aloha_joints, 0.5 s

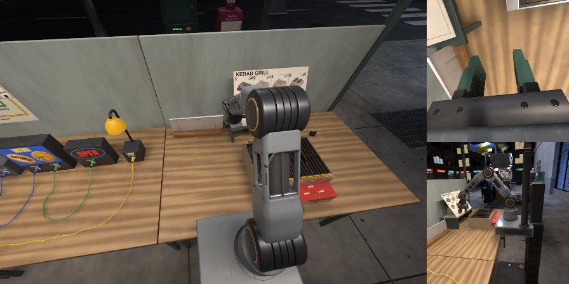R joints 0 29 102 -19 40 -77, 556 -36 225, 18 -21 -96, -98 -3 -18, 42. Torso joints 579. Base. Head -8 50. Camera 16 156 802, 64 -9 -77, -14 -99 0
[-0.007, 0.508, 1.775, -0.332, 0.701, -1.336, 0.44, 0.579, 0.000, 0.000, 0.000, -0.142, 0.873]

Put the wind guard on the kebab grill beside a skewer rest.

[-0.145, 0.540, 1.721, -0.224, 0.647, -1.260, 0.44, 0.579, 0.000, 0.000, 0.000, -0.142, 0.873]
